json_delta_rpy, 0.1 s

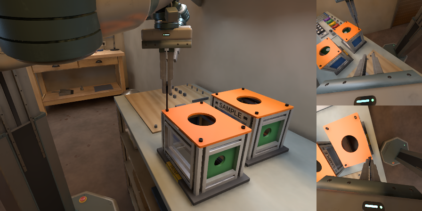R 528 79 246, 0 0 -100, -97 -26 0, 4. L 463 384 281, 0 -71 -71, -100 0 0, 20. Base. Camera 671 -416 422, -30 86 -41, 95 32 -3

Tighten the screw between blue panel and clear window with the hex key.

{"right": {"position": {"x": -1.4, "y": 0.2, "z": 1.0}, "rotation": {"roll": 0.1, "pitch": -0.5, "yaw": -8.3}, "grip": 0.00}}
